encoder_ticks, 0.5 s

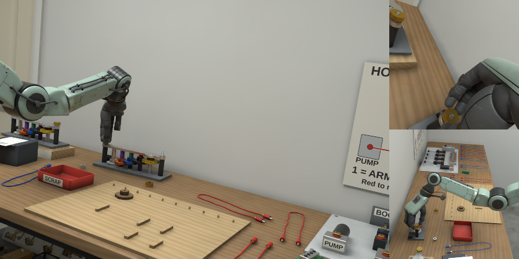R joints 6 50 58 27 -82 -45, 826 22 102, 0 0 -100, 75 66 0, 24, tips 19 35 149, 31 78 150, 8 77 150, -14 49 79. Torso joints 641. Base. Camera -389 -1023 439, 86 48 -17, 50 -86 12
2120,2613,2711,2353,1115,1532,24,19,35,149,31,78,150,8,77,150,-14,49,79,641,0,0,2048

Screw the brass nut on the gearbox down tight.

2108,2580,2776,2297,1132,1649,4,20,40,148,31,71,150,8,71,149,-14,49,80,641,0,0,2048
